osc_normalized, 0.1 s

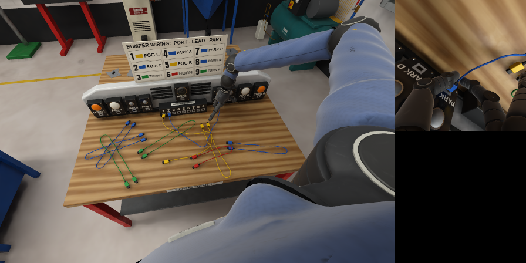R 759 -598 929, 23 -8 -97, -30 94 -15, 58, tips 0 -12 177, 15 126 155, -15 10 179. Base. Head -30 53. Camera 121 -48 1749, 52 -30 -80, -51 -86 0

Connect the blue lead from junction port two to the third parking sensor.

[0.000, 0.000, 0.000, 0.000, 0.000, 0.000, 0.24, 0.000, 0.000, 0.000, 0.000, 0.000, 0.000, 0.000, 0.000, 0.000, 0.000, 0.000, 0.000, 0.000, 0.000]
